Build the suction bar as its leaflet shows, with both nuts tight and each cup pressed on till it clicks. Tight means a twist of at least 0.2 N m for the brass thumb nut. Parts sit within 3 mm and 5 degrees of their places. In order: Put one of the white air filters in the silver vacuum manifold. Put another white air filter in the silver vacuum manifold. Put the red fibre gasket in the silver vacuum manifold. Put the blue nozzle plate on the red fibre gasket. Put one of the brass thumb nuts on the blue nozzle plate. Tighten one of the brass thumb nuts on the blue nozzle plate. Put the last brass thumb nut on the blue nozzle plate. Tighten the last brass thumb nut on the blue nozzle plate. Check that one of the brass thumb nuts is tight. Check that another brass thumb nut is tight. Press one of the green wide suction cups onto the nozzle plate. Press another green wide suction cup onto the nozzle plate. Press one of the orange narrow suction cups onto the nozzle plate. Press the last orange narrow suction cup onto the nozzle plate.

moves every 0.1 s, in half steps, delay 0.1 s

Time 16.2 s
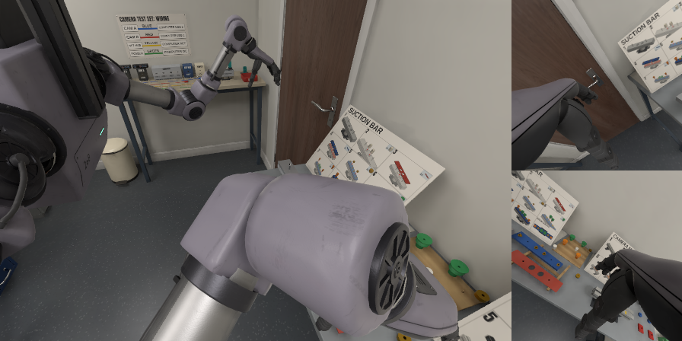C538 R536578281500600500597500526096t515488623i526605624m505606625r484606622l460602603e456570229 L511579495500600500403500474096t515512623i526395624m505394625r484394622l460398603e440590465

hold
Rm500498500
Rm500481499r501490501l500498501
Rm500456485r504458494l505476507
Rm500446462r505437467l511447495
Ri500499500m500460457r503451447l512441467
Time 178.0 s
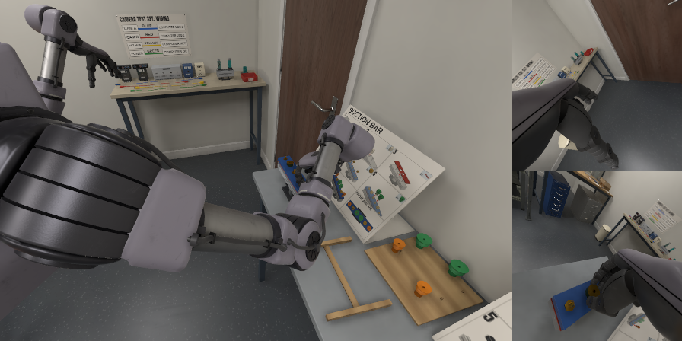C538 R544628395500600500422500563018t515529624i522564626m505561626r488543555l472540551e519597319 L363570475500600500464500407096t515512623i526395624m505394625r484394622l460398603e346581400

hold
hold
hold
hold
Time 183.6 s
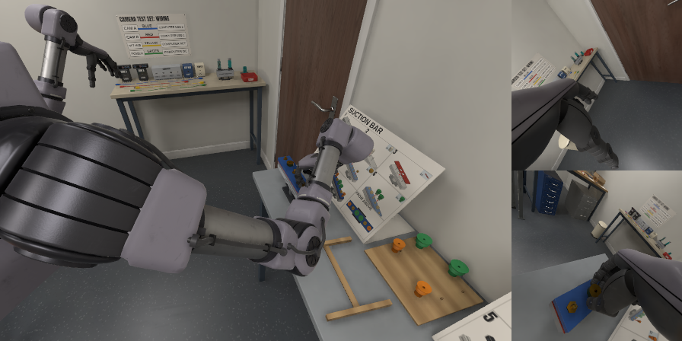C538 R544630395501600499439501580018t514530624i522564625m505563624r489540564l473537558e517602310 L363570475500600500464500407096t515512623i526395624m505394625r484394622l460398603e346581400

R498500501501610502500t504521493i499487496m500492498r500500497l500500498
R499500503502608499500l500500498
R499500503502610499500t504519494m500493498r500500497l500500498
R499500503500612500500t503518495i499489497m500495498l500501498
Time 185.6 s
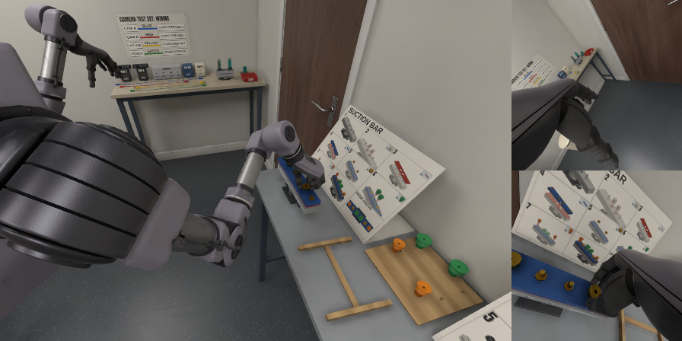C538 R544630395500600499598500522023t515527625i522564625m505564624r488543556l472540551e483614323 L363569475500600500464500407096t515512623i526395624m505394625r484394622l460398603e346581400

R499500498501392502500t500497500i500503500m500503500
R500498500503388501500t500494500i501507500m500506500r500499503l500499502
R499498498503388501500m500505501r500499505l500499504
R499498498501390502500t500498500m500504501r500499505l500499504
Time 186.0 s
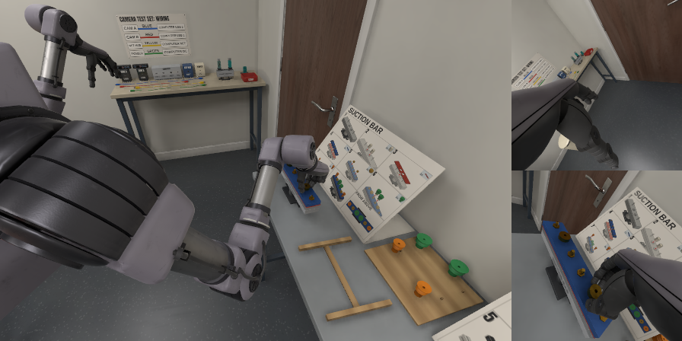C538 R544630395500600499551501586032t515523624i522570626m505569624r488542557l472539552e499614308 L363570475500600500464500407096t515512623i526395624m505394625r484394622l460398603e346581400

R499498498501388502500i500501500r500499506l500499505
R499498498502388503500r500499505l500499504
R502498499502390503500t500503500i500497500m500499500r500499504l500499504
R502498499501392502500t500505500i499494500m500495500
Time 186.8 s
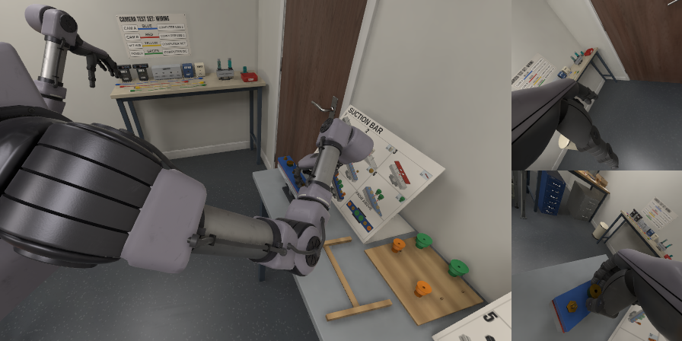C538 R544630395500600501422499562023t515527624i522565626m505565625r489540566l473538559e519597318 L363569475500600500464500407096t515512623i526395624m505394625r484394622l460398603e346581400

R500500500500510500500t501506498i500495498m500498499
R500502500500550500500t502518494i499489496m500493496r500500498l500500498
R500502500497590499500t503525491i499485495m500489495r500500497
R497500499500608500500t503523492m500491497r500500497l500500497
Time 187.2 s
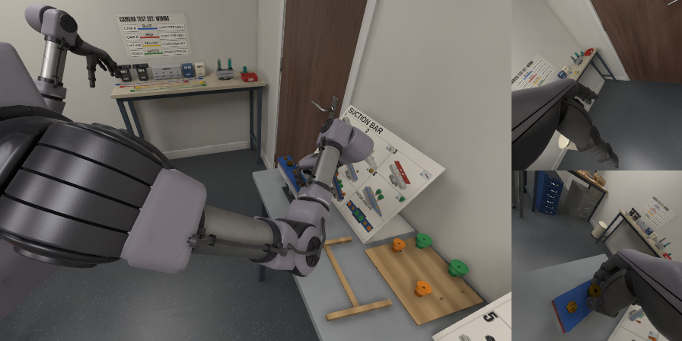C538 R544630395500600500432500573019t514529624i522564625m505563624r489540565l473538559e519599314 L363570475500600500464500407096t515512623i526395624m505394625r484394622l460398603e346581400

R498500501502608499500t504524491i499484495m500490496r500500497
R498500501500608500500i499485495m500491496r500500497l500500498
R499500503500610500500t504521493i499487496m500492497l500500498
R501500502502610499500t504518494i499488496m500493497r500501497l500500498
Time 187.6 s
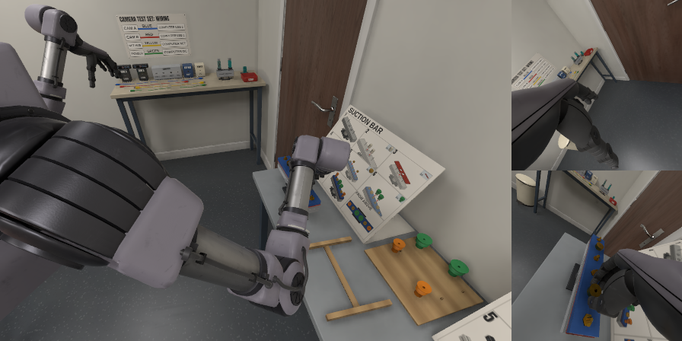C538 R544630395499600499517501599017t513530624i522563625m505562624r489540561l473538555e504612306 L363570475500600500464500407096t515512623i526395624m505394625r484394622l460398603e345581400

R501500502499612498500t504517495i499489497m500495498l500501498
R501500502497612499500t504515495i499490497m500496498r500501497l500501498
R501500502496610498500t503514496i499491497m500497499r500501498l500501498
R501500502498612497500t503513496r500501498l500501498
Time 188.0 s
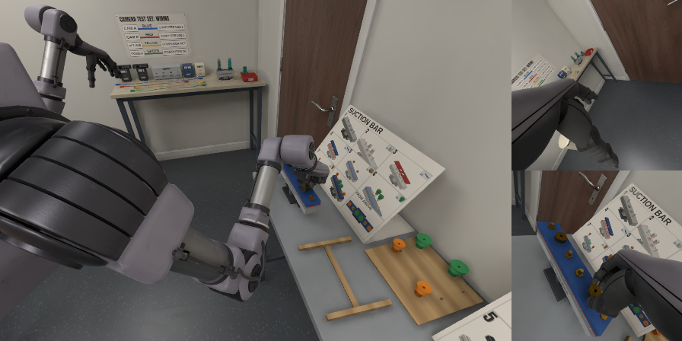C538 R544630395498600501585501553018t515529624i522563625m505561624r488542557l473539553e485614320 L363570475500600500464500407096t515512623i526395624m505394625r484394622l460398603e346581400

R501500502498600497500t501510498i499494499m500498500
R501500502497562499500t501504499i500498500m500499500r500500501l500500501
R501500502497512499500t501500500i500501500m500500499r500499501
R500502500497456499500t501500500m500501500
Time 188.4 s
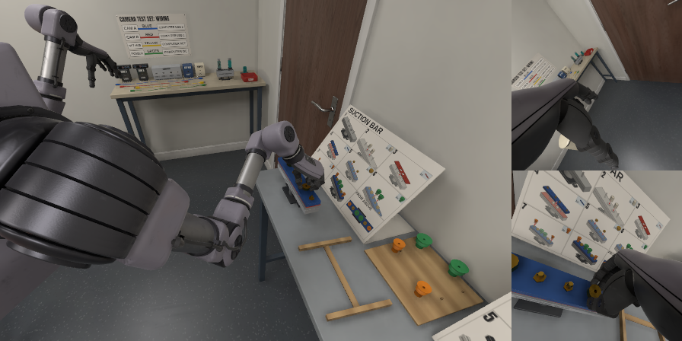C538 R544630395499600501600501498020t514527624i522563626m505562624r488542557l473539552e481611329 L363570475500600500464500407096t515512623i526395624m505394625r484394622l460398603e346581400

R498502501500412500500i500502500
R500500500500394500500t500500499m500502500
R500498500500392500500t500498500i500503500m500503500
R498498501500388500500t500495500i501507500m500507500r500499503l500499502
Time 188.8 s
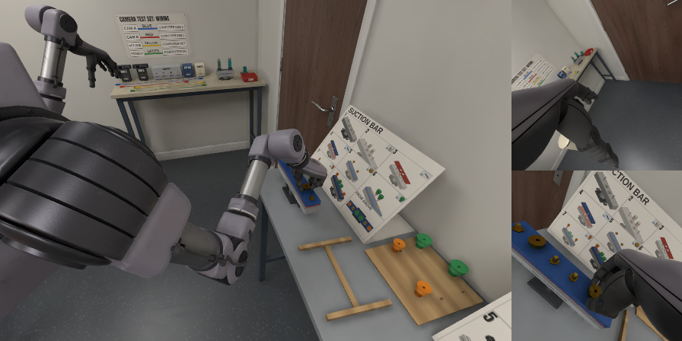C538 R544630395500600499582500558023t515526624i522565626m505564624r488541557l473539553e489615315 L363570475500600500464500407096t515512623i526395624m505394625r484394622l460398603e345581400

R499498498501388502500t500494500r500499505l500499504
R499500498501390502500t500497500m500504501r500499506l500499505
R499500498501388502500i500501500m500502501r500500505
R499498498502390503500t500501501r500500504l500500503
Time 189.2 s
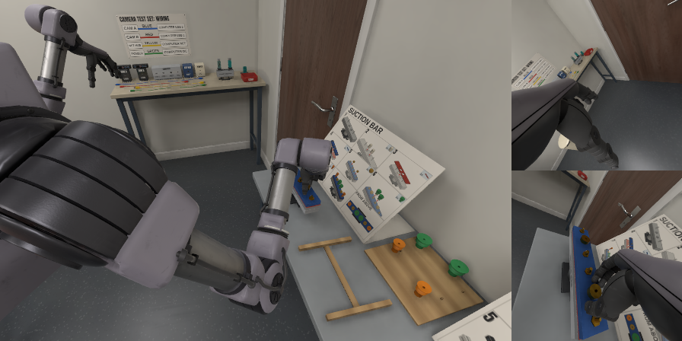C538 R544630395501600499512501599035t515521624i523572626m505571625r489540563l473538557e508609305 L363570475500600500464500407096t515512623i526395624m505394625r484394622l460398603e346581400

R502498499501390504500t500502500i500497500m500498500
R503498498499392503500t500506500i499494500m500495500
R500496500501398502500t500506500i499494500m500495500
R500496500502434503500i499494500m500495500
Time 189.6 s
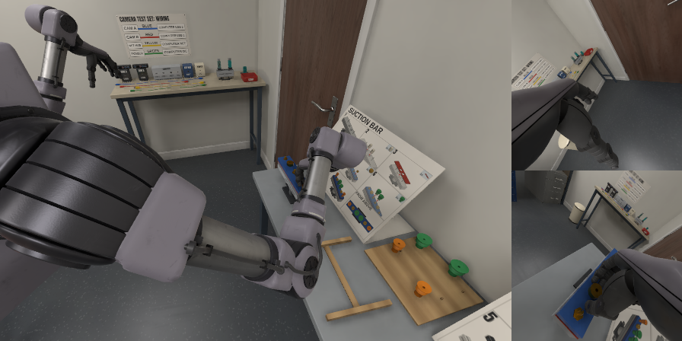C538 R544630395501600500436501577028t515525624i522568626m505568625r489540566l473538559e518599315 L363570475500600500464500407096t515512623i526395624m505394625r484394622l460398603e346581400

R500498500499472503500t500504500m500496500
Rt501506499i500496499m500497499
R500502500498510501500t502518494i499490496m500492496r500500498l500500498
R500502500500550500500t503528489i499485494m500487494r500500497
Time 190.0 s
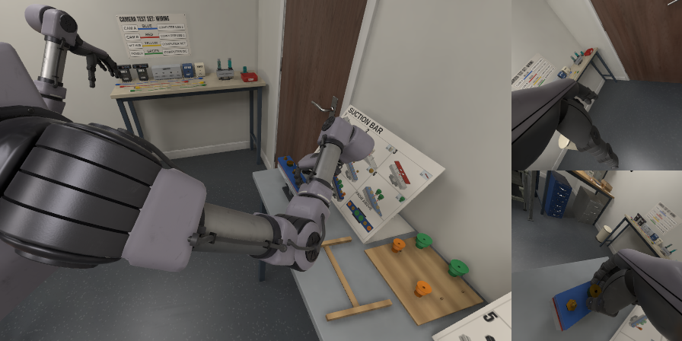C538 R544630395500600500422500562020t515528625i522564626m505564625r489540566l473538559e519597318 L363570475500600500464500407096t515512623i526395624m505394625r484394622l460398603e346581400

R500500500499590498500t503524491i499487496m500490496r500500497l500500497
R497500499500608500500i499486496r500500497
R498500501501610502500m500490496r500500497l500500498
R499500503502610499500t504521493i499487496m500491497r500500497l500500498
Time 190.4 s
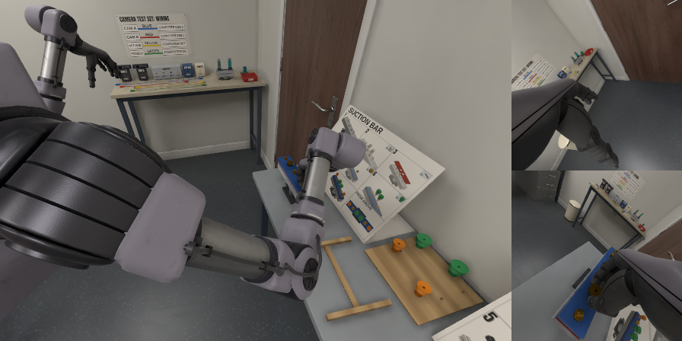C538 R544630395500600499476501597018t514531624i522564625m505562624r489540562l473538556e513607304 L363570475500600500464500407096t515512623i526395624m505394625r484394622l460398603e345581400

R499500503501612497500t503518494i499488496m500492497r500501497l500500498
R499500503499612498500t503516495i499490497m500494498r500501497l500501498
R501500502500610500500t502514496i499491498m500495498l500501498
R501500502499608498500t502513496m500496498r500501498l500501498
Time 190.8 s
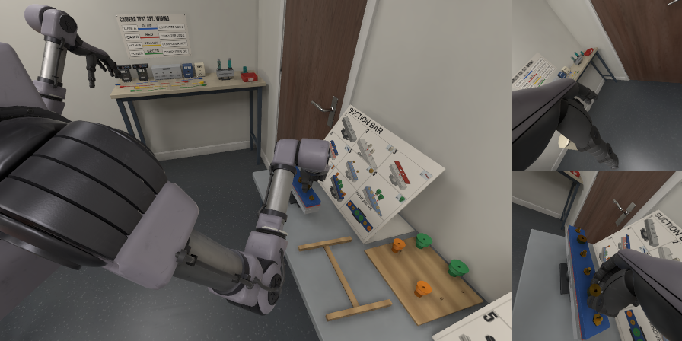C538 R544630395499600500548500588018t514530624i522564625m505562624r488541558l473538554e498614308 L363570475500600500464500407096t515512623i526395624m505394625r484394622l460398603e345581400

R501500502497610499500i499492498m500497499l500501498
R501500502497610499500t502512497i499493498r500501499
R503500501496600498500r500501499l500501499
R501500502496564498500t503512497
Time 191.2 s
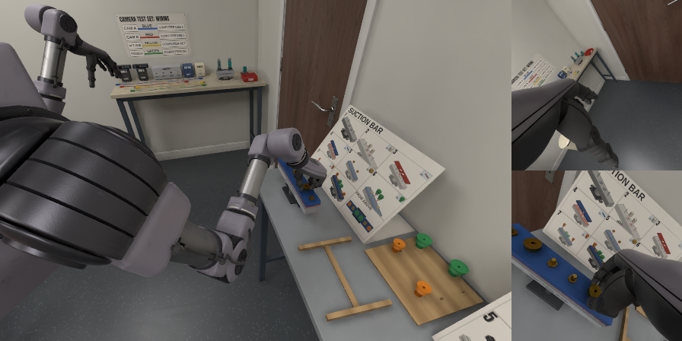C538 R544630395499600501599501515019t514529624i522563626m505562624r488542556l472540551e481612328 L363570475500600500464500407096t515512623i526395624m505394625r484394622l460398603e346581400

Rm500498499
Rt503512497i500495498
hold
Rt502509498i500496499
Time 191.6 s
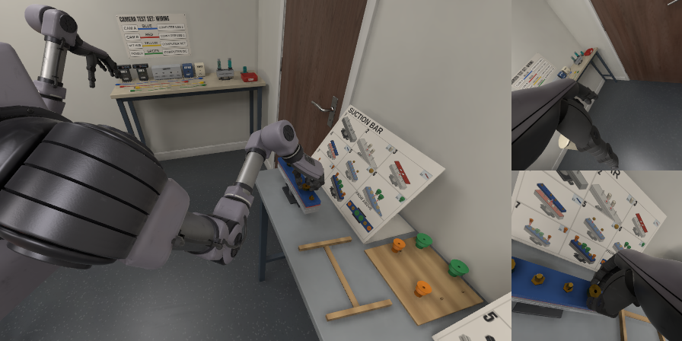C538 R544630395500600500600500496019t514528624i522563625m505562624r488543555l472540551e481611330 L363570475500600500464500407096t515512623i526395624m505394625r484394622l460398603e346581400

Rt501503500i500498500m500499500
R503500501500490500500t500499500i500500501m500501500
R500500500500452500500
R500502500500412500500t500500499i500501500m500501500
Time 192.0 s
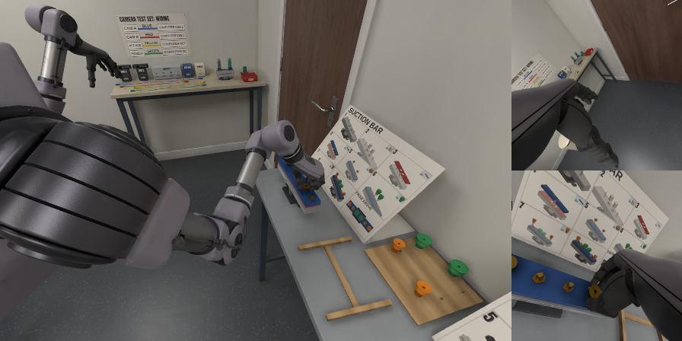C538 R544630395500600500599500512022t514526624i522564626m505563624r488543555l472540551e481612327 L363569475500600500464500407096t515512623i526395624m505394625r484394622l460398603e346581400

R499502498500392500500t500499500i500501499m500501500
R499500498500390500500t500497500i500503499m500503500
R500498500501390502500t500494500i501508500m500506500r500499503l500499502
R499498498501388502500t501496500i501507500m500506500r500499505l501498505
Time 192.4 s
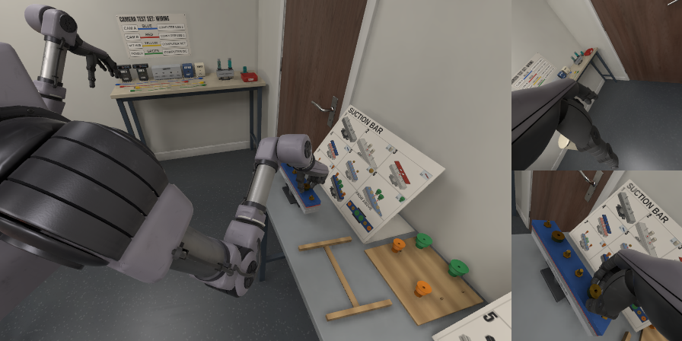C538 R544630395500600499559501581029t514523624i522568625m505567625r488543556l472540552e494615311 L363570475500600500464500407096t515512623i526395624m505394625r484394622l460398603e345581400

R499498498501390502500t501499500i500504500m500504501r500499505l501498506
R499498498502390503500r500499506l500499505
R499498498502392503500t500501500r500499505l500500503
R501498497502392503500t500502500i500498500m500498500r500499504l500500502
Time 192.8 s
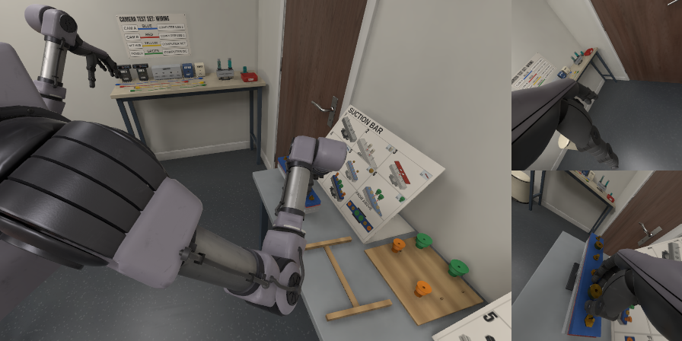C538 R544630395501600499481501598034t515522624i523572625m505571625r489541564l473538558e513607305 L363570475500600500464500407096t515512623i526395624m505394625r484394622l460398603e346581400

R502500499499390503500t500505500i500495500m500495500
R503498501501398502500i500495500m500495500
R498496501502432503500t500504500i500495500m500495500
R499498498499474503500t500504500i500495500m500496500
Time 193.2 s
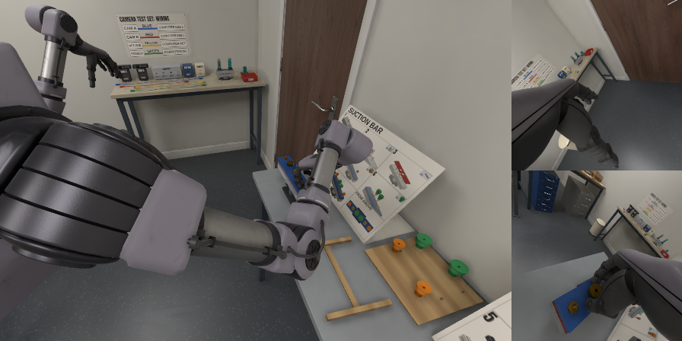C538 R544630395501600501425500566025t515526624i522567625m505566625r489540566l473538559e518599315 L363570475500600500464500407096t515512623i526395624m505394625r484394622l460398603e346581400

R498502497498496501500t500504500
R500500500498510501500t500504499i500497499m500497499
R500502500498550501500t501515495i499493497m500492496r500500498l500500498
R500502500499590498500t503524492i499488496m500488495r500500497
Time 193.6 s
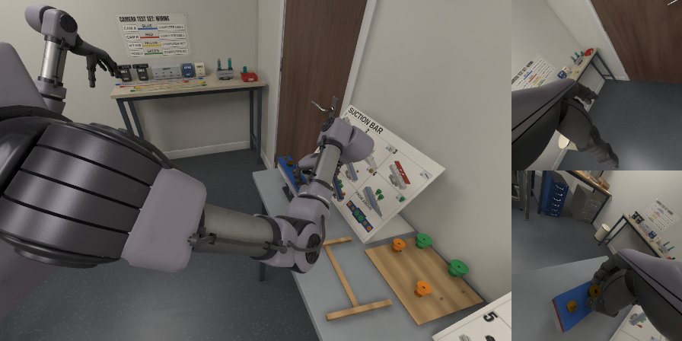C538 R544630395500600500432500573019t515529624i522564625m505562625r489540565l473538559e518599315 L363569475500600500464500407096t515512623i526395624m505394625r484394622l460398603e346581400

R499502498500608500500t503519494i499491497m500492497l500500497
R498500501500608500500t504520493i499489496m500491496r500500497
R498500501502612499500t504522492i499488496m500490496r500500497l500500498
R498500501502610499500l500500498
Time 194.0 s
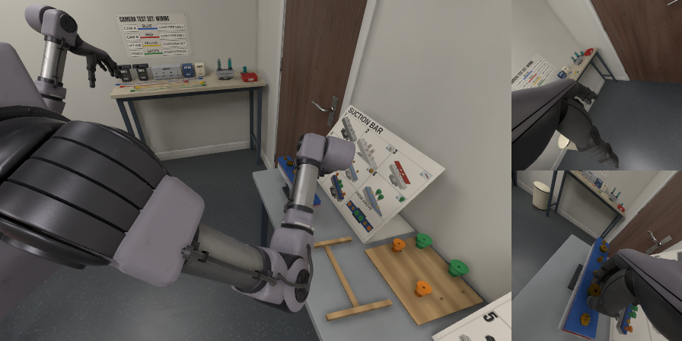C538 R544630395500600499507501600018t514530624i522564625m505562624r489540561l473538556e508610304 L363570475500600500464500407096t515512623i526395624m505394625r484394622l460398603e345581400

R499500503500612500500t503521492m500491496r500501497l500500498
R499500503499612498500
R501500502499610498500t503520493i499489497m500492497r500501497l500501498
R501500502499612498500
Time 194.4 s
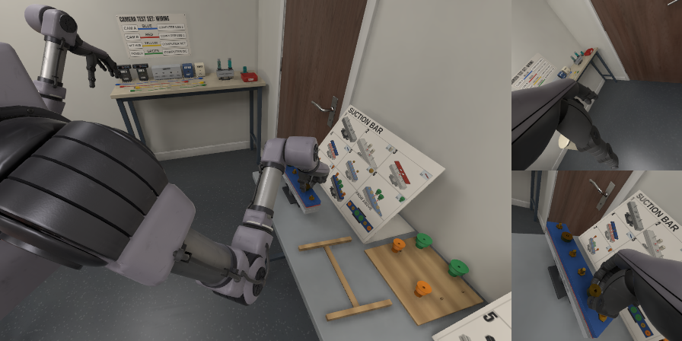C538 R544630395499600501579501562018t514530623i522563625m505561624r488542558l473538553e489615315 L363570475500600500464500407096t515512623i526395624m505394625r484394622l460398603e346581400

R501500502498612497500t504519494i499490497m500493497r500501498l500501498
R501500502496602498500t503515496i499493498m500495498r500501499
R501498502499564498500t501505499i500498499m500498499r500500501l500500501
R501500502499512498500t499500500i500501500m500501500
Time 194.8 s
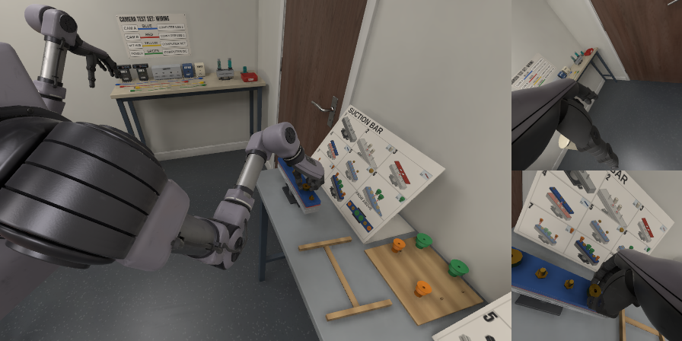C538 R544630395500600501600500498019t514528624i522563625m505561624r488542556l473539552e481611329 L363570475500600500464500407096t515512623i526395624m505394625r484394622l460398603e346581400

R501500502499456498500
R501500502500412500500t500500499i500501500m500501500
R499500498500394500500i500501500m500501500
R499500498500392500500t500498500i500503500m500503500
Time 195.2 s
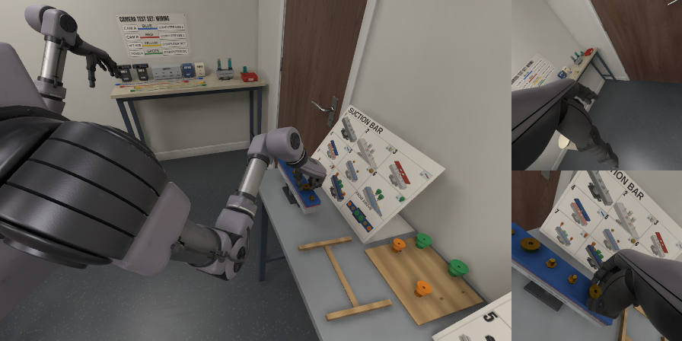C538 R544630395500600500587500549023t514527624i522565625m505564625r488542557l473539553e485615319 L363570475500600500464500407096t515512623i526395624m505394625r484394622l460398603e346581400

R498500501500390500500t501495500i501506500m500508500r500499502l500499502
R500498500501388502500t501494500r500499505l500499504
R499498498501388502500t501497500r500499506l500499504
R501498497502390503500t500500501r500499505l500500504
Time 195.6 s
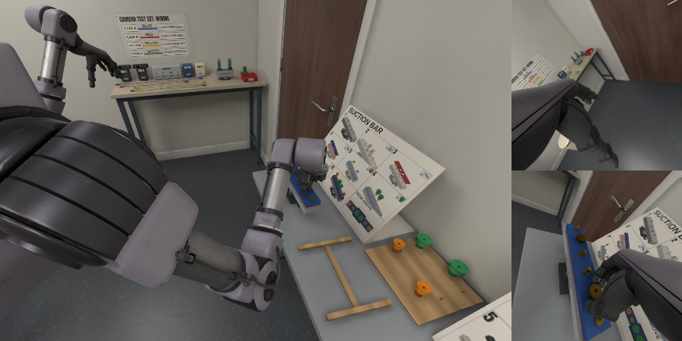C538 R544630395501600499522501598034t515521624i523571625m505571625r489541562l473538557e504612306 L363570475500600500464500407096t515512623i526395624m505394625r484394622l460398603e346581400

R499498498502390503500r500499504
R502498499501392502500m500499500l500500502
R502498499499392503500t500504500i500496500m500496500
R500498500501398504500t500506500
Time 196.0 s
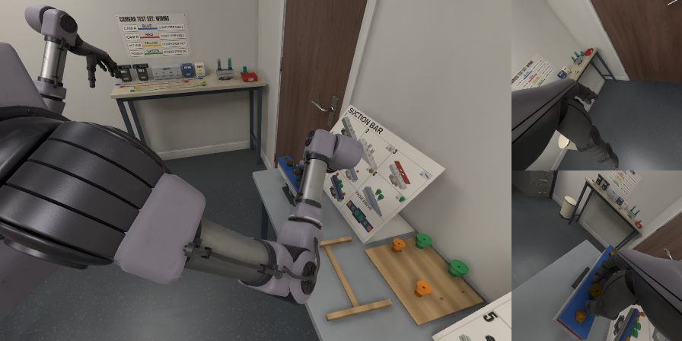C538 R544630394501600499444501583032t515523625i523570625m505570625r489540566l473538560e517602311 L363570475500600500464500407096t515512623i526395624m505394625r484394622l460398603e346581400

R498496501502432503500m500496501
R500498500501472502500t500505500i500497501m500496501
R499500496498494501500t500500499i500497500m500495500
R500500500498510501500t500499500i500496500
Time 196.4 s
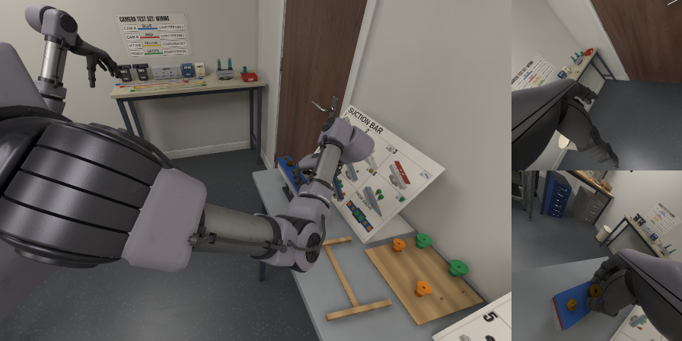C538 R544630394500600501421499562023t515528625i522566626m505565626r489540566l473538560e519597318 L363570475500600500464500407096t515512623i526395624m505394625r484394622l460398603e346581400

R501502502497550499500t501512497i500496499m500495498r500500499l500500499
R500502500499590498500t502521494i499493497m500492496r500500497l500500497
R499502498500608500500t503522493i499492497m500492496
R497500499501608502500t503521493i499490497m500491496r500500497l500500497
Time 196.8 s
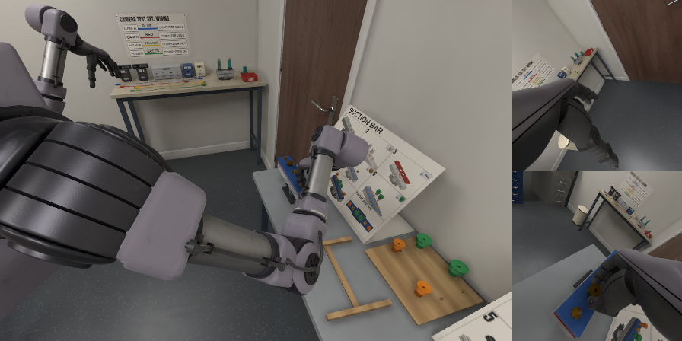C538 R544630395500600499466501594018t514531624i522565625m505563625r489540563l473538557e516604307 L363570475500600500464500407096t515512623i526395624m505394625r484394622l460398603e345581400

R497500502502612499500t504522492i499488496m500489495r500500497l500500498
R498500504502612499500t504525491i499487496m500488495l500500498
R498500504502610499500t504526490i499487496r500500497l500500498
R499500503499610498500t504525490l500501498
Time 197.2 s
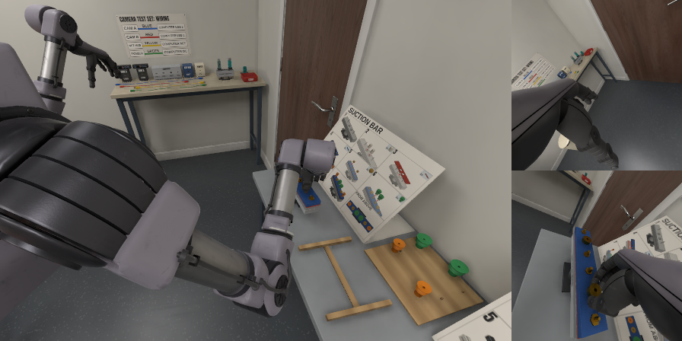C538 R544630395499600500546500589017t514531624i522564625m505562624r489540560l473538555e498614308 L363570475500600500464500407096t515512623i526395624m505394625r484394622l460398603e345581400

R501500504499612498500t504524491i499489496m500491496r500501497l500501498
R501498504499612498500t504522492i499490497l500501498
R502498503499612498500t504522493i499491497m500493497r500501498l500501498
R502498503499602498500t504521493r500501499
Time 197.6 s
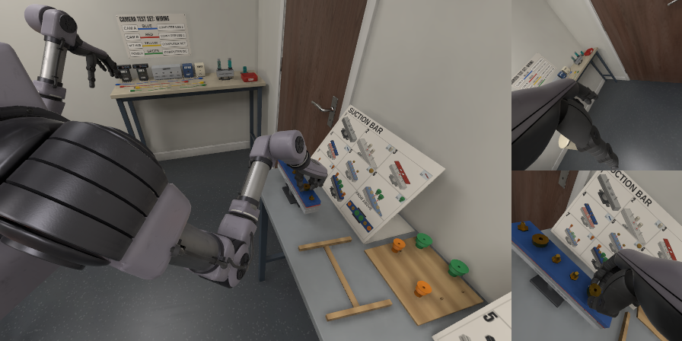C538 R544630395499600501597501525018t514530624i522564625m505561624r488541557l472539552e482613324 L363570475500600500464500407096t515512623i526395624m505394625r484394622l460398603e346581400

R502498503498566497500t504520493i499492497r500501499l500501499
R502498503498526497500t504519494i499492498m500494498r500502499
hold
R504498502t504520493m500493497
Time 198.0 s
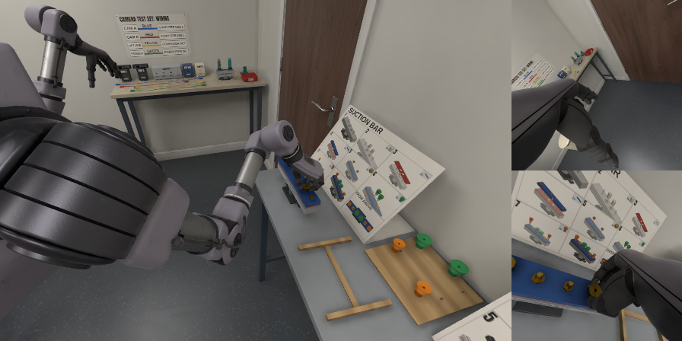C538 R544630395500600500600500496018t514530624i522564625m505562624r488543556l472540551e480611330 L363570475500600500464500407096t515512623i526395624m505394625r484394622l460398603e346581400

R501500502
hold
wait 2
R504498502500498500500t504517495i499492498m500494498
R504498502500488500500t502507498i500497499m500498499
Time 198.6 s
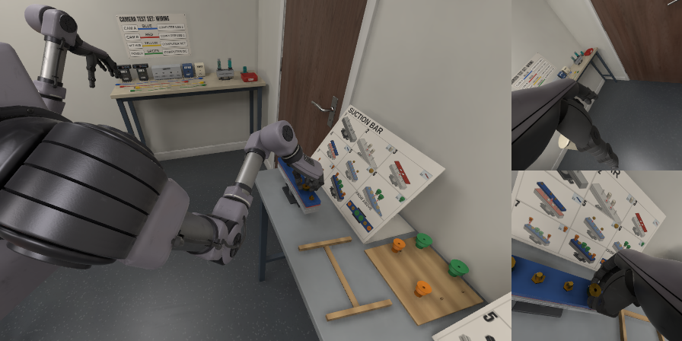C538 R544630395500600500600500496018t514530624i522564625m505562624r488543556l472540551e480611330 L363570475500600500464500407096t515512623i526395624m505394625r484394622l460398603e346581400

R504500502501452502500t499500500i500501500m500501500
R502500503501412502500t499500500
R501500502500394500500t499500500i500501500m500501500
R500500500502392499500i500501500m500501500
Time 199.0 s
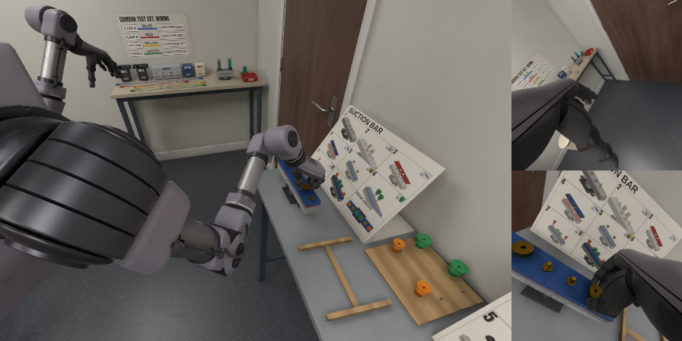C538 R544630395499600500591501540022t514527624i522565625m505563625r488543556l472540551e485615319 L363570475500600500464500407096t515512623i526395624m505394625r484394622l460398603e346581400

R500498500502390499500t500499499i500503500m500502500
R501498497500388500500t500496499i501506500m500506500r500499502l500499502
R499498498501388502500t501495499i500504500m500506500r500498506l500499504
R499498498502388503500t501496500i500503500r500497507l501498505
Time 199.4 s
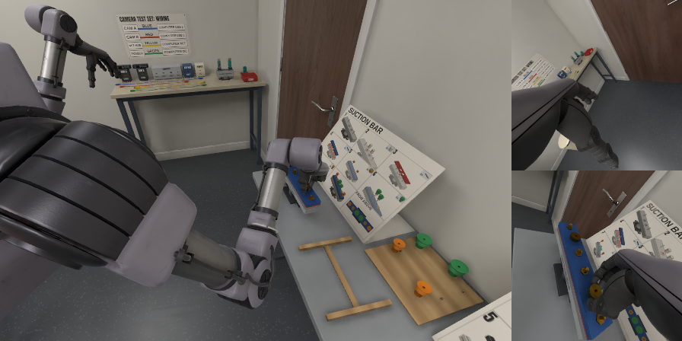C538 R544630395501600499533501594029t514525624i523570625m505568625r488542557l472539552e504612306 L363570475500600500464500407096t515512623i526395624m505394625r484394622l460398603e346581400

R501498497502388503500t501499501m500502501r500498506l500499505
R502498499501388502500i500499500m500499501r500499505l500499505
R500496500501390502500t500504500i500496500m500496500
R500496500502398503500t500505500m500495500
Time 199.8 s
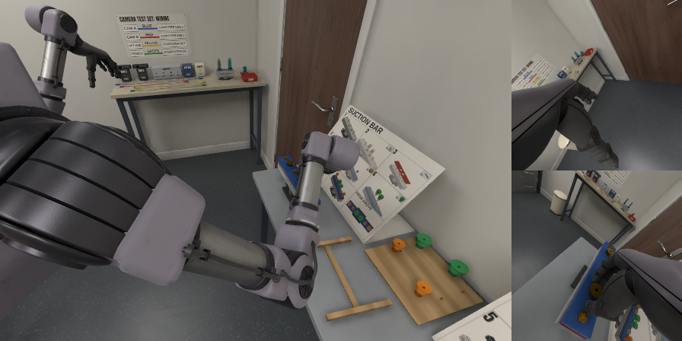C538 R544630395501600499452501588032t515523624i523570625m505569625r489540565l473538559e517602311 L363570475500600500464500407096t515512623i526395624m505394625r484394622l460398603e346581400

R500496500502434503500i500496500m500495500
R500498500499472503500t500503500i500496500m500496500
R499502498498494501500t500504500i500496500
R500500500500510500500m500499500
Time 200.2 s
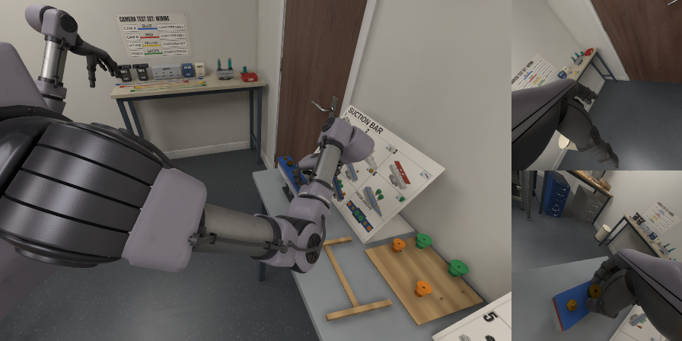C538 R544630395500600500421500562023t515527624i522565625m505564625r489540566l473538560e519597319 L363570475500600500464500407096t515512623i526395624m505394625r484394622l460398603e346581400

R500502500499550498500t501508498i500497499m500495498r500500499l500500499
R500502500499588498500t502517495i499493498m500491497r500500497l500500497
R497502499500606500500t503521493i499490497m500489496
R498500501501612502500t503522492m500489495r500500497l500500497
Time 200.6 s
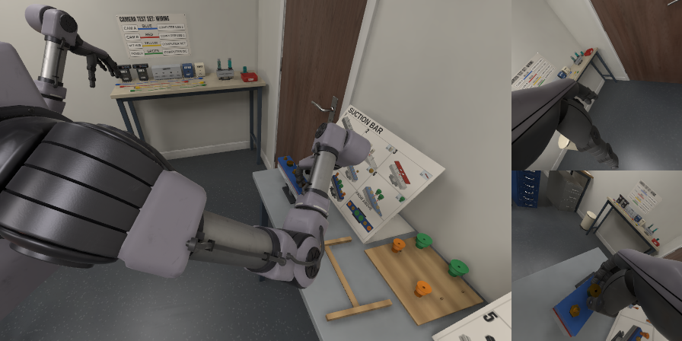C538 R544630395501600499457501590019t515530624i522564625m505563625r489540564l473538558e515604307 L363570475500600500464500407096t515512623i526395624m505394625r484394622l460398603e345581400

R498500501503610501500t503522492i499489496m500489495r500500497l500500498
R499500503502610499500l500500498
R499500503499612498500t503520493i499490497m500491496r500500497l500500498
R499500503499610498500t503519493i499491497l500501498
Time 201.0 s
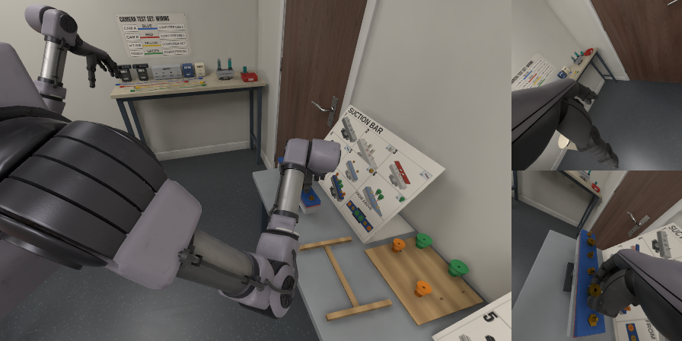C538 R544630395499600500538500593018t515530624i522564625m505562625r489540561l473538555e498614308 L363570475500600500464500407096t515512623i526395624m505394625r484394622l460398603e345581400

R501500502499610498500t503518494m500492497r500501497l500501498
R501500502499610498500t503517494i499492497m500493497l500501498
R502500503497610499500t502517495i499492498r500501498l500501498
R502498503496602498500t501513496i500494498m500495498
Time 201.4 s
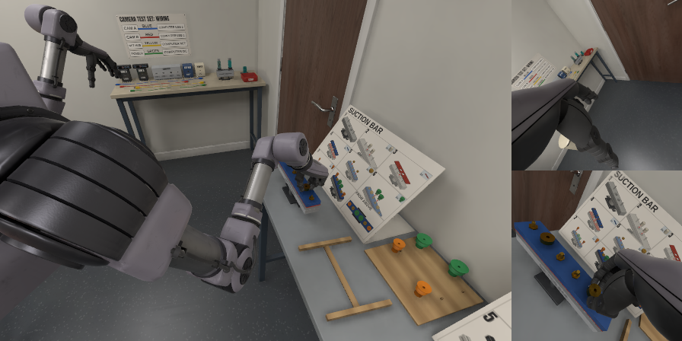C538 R544630395499600501594501535018t515529624i522563624m505561624r488541557l473539552e483613324 L363570475500600500464500407096t515512623i526395624m505394625r484394622l460398603e346581400

R501498502498564497500t501505499i500498500m500499500r500500501l500500501
R501500502499512498500t501500500i500501500m500501500
R501500502500456500500
R501500502500412500500t501500500i500501500m500501500
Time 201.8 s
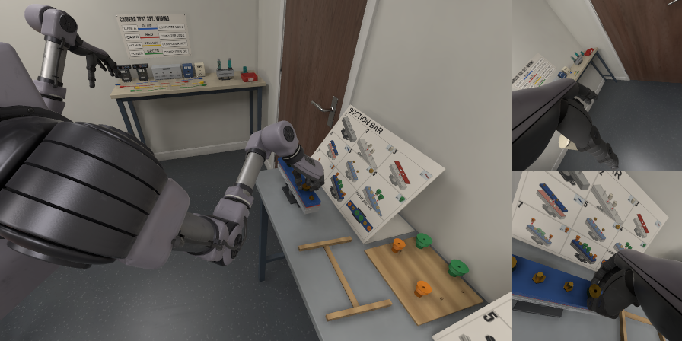C538 R544630395499600500600501504021t514527624i522564625m505563625r488541558l473539553e481612327 L363570475500600500464500407096t515512623i526395624m505394625r484394622l460398603e346581400

R499500498499394498500i500502500m500501500
R499500498500388500500t500498500i500504500m500503500
R498500501501388502500t500495500i501506500m500508500r500499502l500499502
R500498500501388502500t500495500r500499505l500499504
